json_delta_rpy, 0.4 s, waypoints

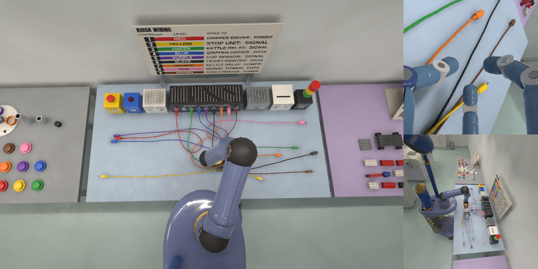R 370 -197 77, 4 -83 -55, -86 -31 40, 32, tips 0 -24 146, 21 12 147, -21 12 147. Base. Camera 189 39 1264, 26 0 -97, -3 -100 0

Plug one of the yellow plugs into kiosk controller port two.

{"arm": {"position": {"x": -59.7, "y": -16.1, "z": -28.8}, "rotation": {"roll": 2.6, "pitch": 1.3, "yaw": -20.7}, "index": {"index_x": 0.1, "index_y": 0.1, "index_z": 0.0}, "middle": {"middle_x": 0.1, "middle_y": 0.0, "middle_z": -0.1}}, "base": {"forward": 0.3, "left": 0.0, "turn_left": 0.0}}
